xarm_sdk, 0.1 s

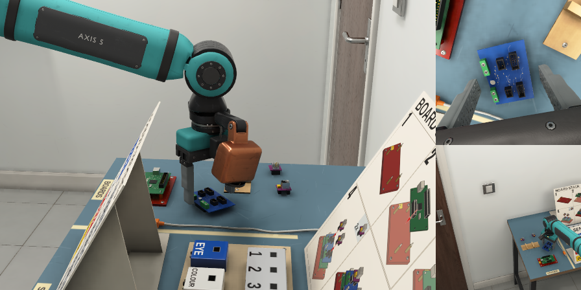R 702 -128 29, 0 0 -100, 95 32 0, 76. Camera 476 -1070 491, 23 90 -36, 97 -25 0
arm.set_servo_cartesian([702.4, -127.9, 29.3, -179.9, 0.0, 108.5])
arm.set_gripper_position(586)

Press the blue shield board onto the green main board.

arm.set_servo_cartesian([702.7, -127.4, 17.4, -180.0, 0.2, 108.4])
